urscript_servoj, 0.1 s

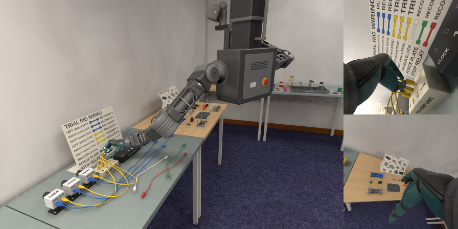R joints 111 89 -73 130 -89 91 -140, 399 -352 552, 0 0 -100, 100 0 0, 96, tips 15 -12 123, 21 106 124, 4 106 125, -13 107 122. L joints -9 55 -20 86 -33 -68 72, 424 677 91, -5 79 -61, -81 -40 -44, 2, tips 14 -33 124, 16 -55 126, 7 -44 74, -10 -40 66. Torso joints 495. Base. Camera -694 1004 681, 77 -56 -30, -60 -80 -4
servoj([1.9318, 1.5549, -1.2672, 2.2623, -1.5618, 1.5881, -2.4349]) # right
rq_move(0) # right
set_thumb([0.015, -0.012, 0.123]) # right
set_index([0.021, 0.106, 0.124]) # right
set_middle([0.004, 0.106, 0.125]) # right
set_ring([-0.013, 0.107, 0.122]) # right
servoj([-0.1622, 0.9670, -0.3410, 1.5003, -0.5774, -1.1802, 1.2635]) # left
rq_move(250) # left
set_thumb([0.014, -0.033, 0.124]) # left
set_index([0.016, -0.055, 0.126]) # left
set_middle([0.007, -0.044, 0.074]) # left
set_ring([-0.010, -0.040, 0.066]) # left
set_torso([0.495])
set_base([0.000, 0.000, 0.0000])

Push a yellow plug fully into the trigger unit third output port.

servoj([-0.1709, 0.9593, -0.3450, 1.4977, -0.5900, -1.1826, 1.2766]) # left
rq_move(255) # left
set_thumb([0.015, -0.033, 0.124]) # left
set_index([0.017, -0.049, 0.125]) # left
set_middle([0.007, -0.043, 0.073]) # left
set_ring([-0.010, -0.041, 0.066]) # left
set_base([0.000, 0.000, 0.0005])
